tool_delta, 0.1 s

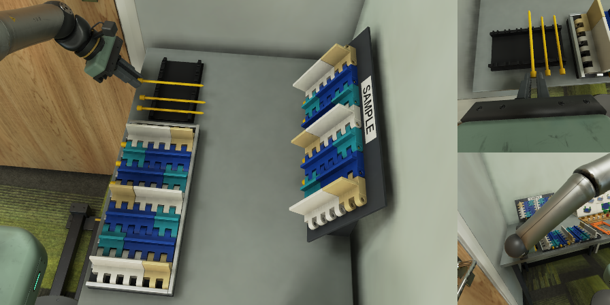R -221 827 733, 64 77 -7, -10 0 -100, 10. Base. Camera 1695, 0 84 54, 100 0 0

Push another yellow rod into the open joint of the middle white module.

R508500469500500500490 B500500500
